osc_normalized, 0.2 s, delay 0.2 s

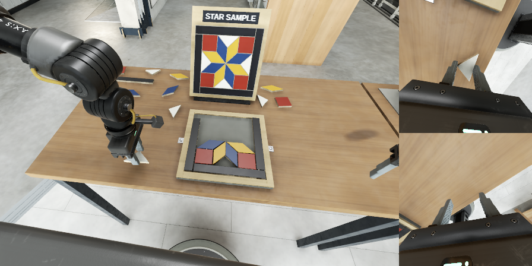R 380 -450 86, 0 0 -100, -39 -92 0, 62. L 377 234 60, 0 0 -100, -100 -7 0, 37. Base. Head 8 52. Camera 125 11 523, 61 9 -79, 14 -99 0

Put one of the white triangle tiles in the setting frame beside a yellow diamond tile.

[0.000, 0.000, 0.000, 0.000, 0.000, 0.000, -0.13, 0.027, -0.215, 0.001, 0.000, 0.000, 0.000, 0.40, 0.000, 0.000, 0.000, 0.000, 0.000]
